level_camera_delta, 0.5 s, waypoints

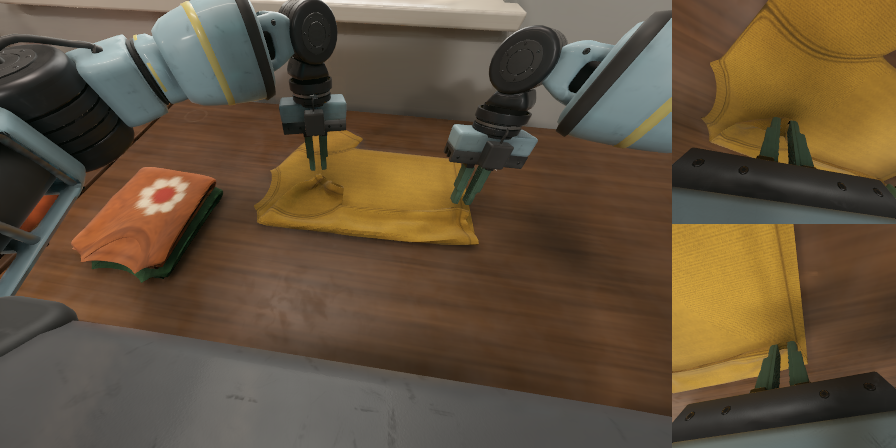R 240 328 276, -4 96 -29, 99 0 -14, 12. L -38 322 362, 2 98 -19, 99 0 12, 12. Base. Head 8 57. Camera 1115, 0 84 55, 100 0 0

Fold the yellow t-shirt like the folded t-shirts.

R507475527523500497515 L499479526522520501515 B500500500 E499500
